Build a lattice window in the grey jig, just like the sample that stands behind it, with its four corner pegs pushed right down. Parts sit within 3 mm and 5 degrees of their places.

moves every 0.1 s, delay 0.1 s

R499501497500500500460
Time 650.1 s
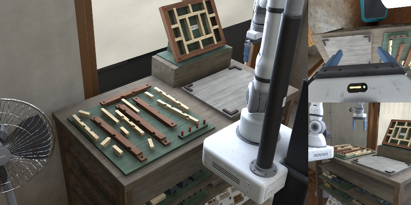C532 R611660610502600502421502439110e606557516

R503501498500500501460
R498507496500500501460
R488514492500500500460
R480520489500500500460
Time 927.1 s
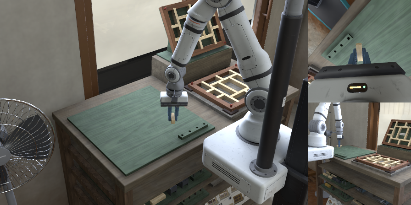C532 R524714570499600500400499499015e564569538

R541501536501509499500
R541501536501510499500
R541501536501510500500
R541500537501509500500
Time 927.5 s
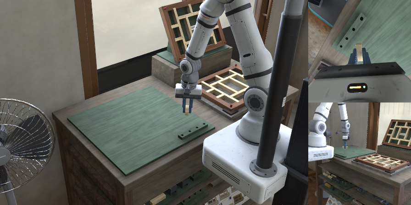C532 R541714586500600500401500512015e573568547

R542500537501509499500
R542501537500509499500
R542501537500509500500
R542501538500509500500
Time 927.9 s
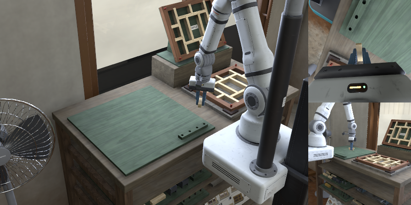C532 R557714602500600500403500525015e582568555

R543501537500509500500
R543501537501509500500
R543501537501509499500
R543501537500509499500
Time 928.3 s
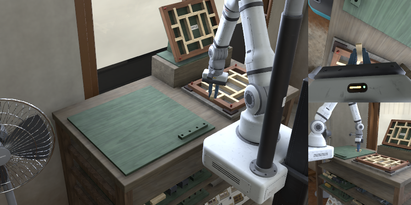C532 R574714617500600501407500538015e592570563

R543501538500509500500
R543501538500509500500
R543501537500509500500
R543501536500509500500
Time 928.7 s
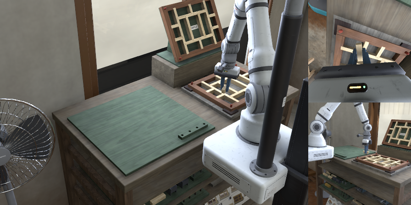C532 R591714633501600500413501549015e601574571

R542501536500509500500
R542500536501509500500
R542500536501509500500
R543500536500509500500
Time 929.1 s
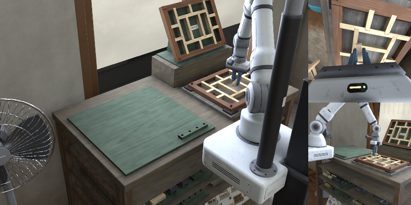C532 R608714649501600500421500561015e609580579

R543501536500509500500
R542502535500509500500
R542503535501508500500
R541504534501508500500
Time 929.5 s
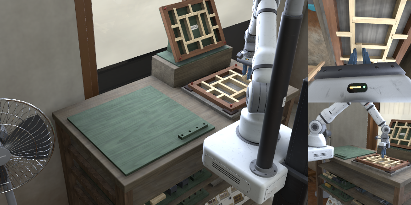C532 R625714665501600499429501571015e618588587

R538505531500508501500
R532508525500507500500
R522513517501504500500
R513516509501502500500
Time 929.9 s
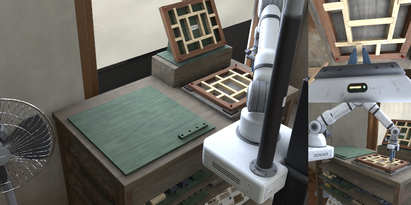C532 R640717677501600499437501578015e626599594

R507514503
R503511500
hold
R501502498
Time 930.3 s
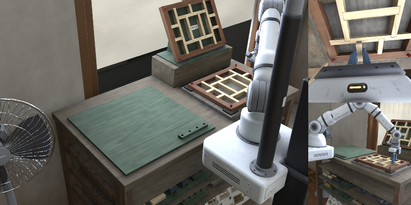C532 R642722679501600500438500579015e628605597

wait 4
R501500499
hold
hold
R502500499
hold
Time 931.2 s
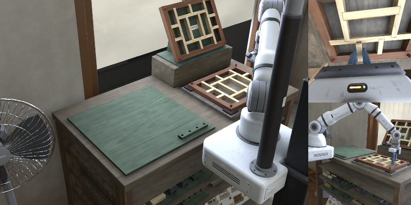C532 R642722679501600500438500579015e628605598

hold
R501501498
hold
R501502498
R501503499500500501500
R501503499
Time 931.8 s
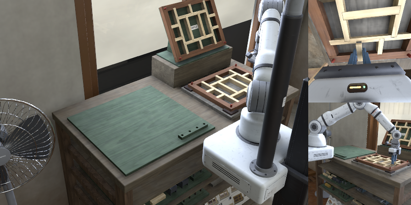C532 R642722679501600500438500579015e628605598

R502503498499500501500
R502504498499500502500
R501505498498500503500
R500505498498500504500
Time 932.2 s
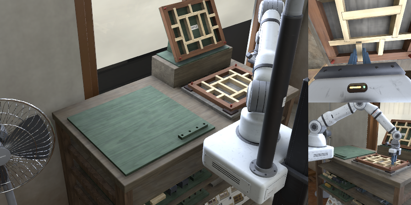C532 R642724679500600499439500579015e629607598

R500505498498500504500
R501505498
R501505498499499501500
R501504498
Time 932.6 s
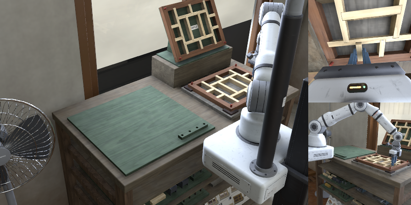C532 R642726679495600496439500579015e630609600

R502502499
R503502499501500499500
R502503499503500496500
R502503499504500496500
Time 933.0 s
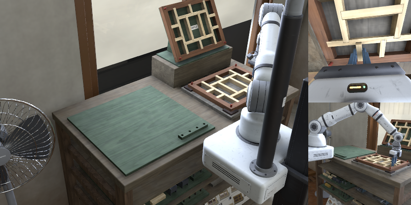C532 R642726680496600496438501579015e630610600

hold
hold
hold
R501500498499500502500
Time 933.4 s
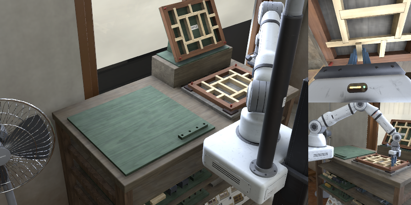C532 R642727680500600500439500579015e629608599

R500498497497500504500
R500499497
R501501498
R502503498
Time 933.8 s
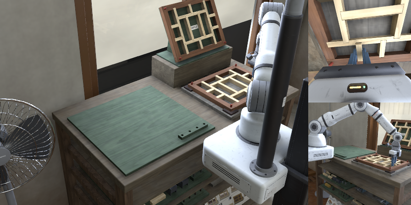C532 R642726679497600497439500579015e630609600

R503502499501500500500
R502502499502500498500
R502502499504500496500
R502502499503500497500
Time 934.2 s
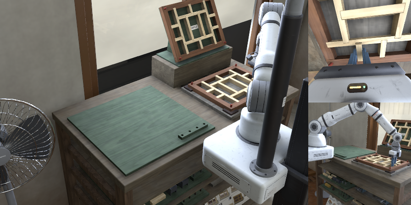C532 R642727679498600498439500579015e630609600

hold
R502501499500500500500
hold
hold
hold
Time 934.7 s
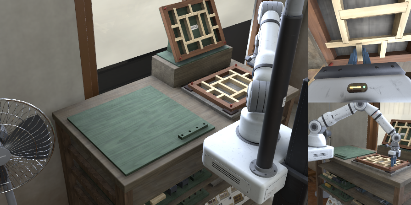C532 R642728679501600501439500579015e629608599

R501503499
R501505499501500500500
R501506499
R501506498
R501504498500500500500
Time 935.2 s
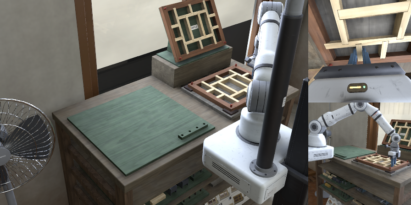C532 R642729679502600501439500579015e629609600

hold
hold
R501502498500500500515
R501502498500500500508
hold
